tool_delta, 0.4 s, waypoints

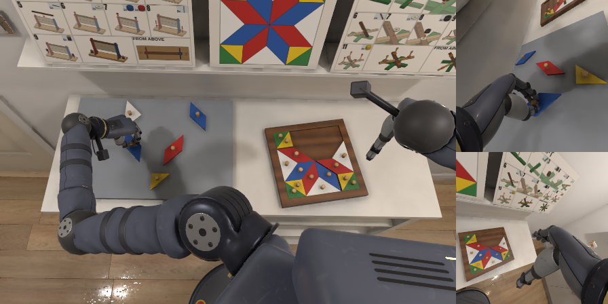R 338 592 312, 0 100 0, 65 0 76, 96, tips 15 -12 123, 21 106 124, 4 106 125, -13 107 122, -28 104 102. L -289 983 476, 0 100 0, -82 0 -57, 7, tips 15 -34 125, 24 -55 125, 7 -56 126, -10 -41 63, -21 -39 57. Base. Camera 1057, 2 91 41, 100 -3 0

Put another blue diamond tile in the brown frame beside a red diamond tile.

R500500500 L574379498500500494493t500495499i500501501m500503498r500500500l500500500 B500500500
